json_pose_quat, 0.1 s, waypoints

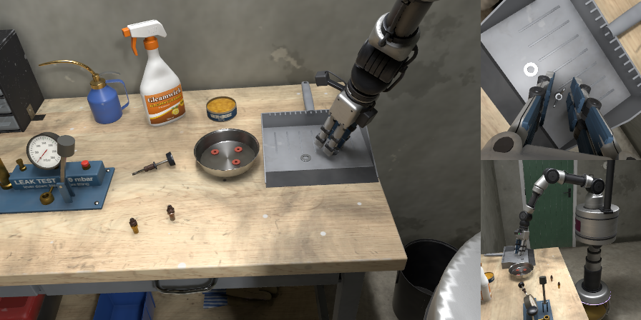R 632 141 39, 27 25 -93, 68 -73 0, 28. Camera -144 309 657, 76 4 -65, 0 -100 -7
{"arm": {"position": [0.632, 0.141, 0.039], "rotation": [0.066, -0.914, -0.361, -0.173], "gripper": 0.028}}

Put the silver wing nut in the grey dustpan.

{"arm": {"position": [0.627, 0.140, 0.069], "rotation": [0.066, -0.914, -0.361, -0.174]}}
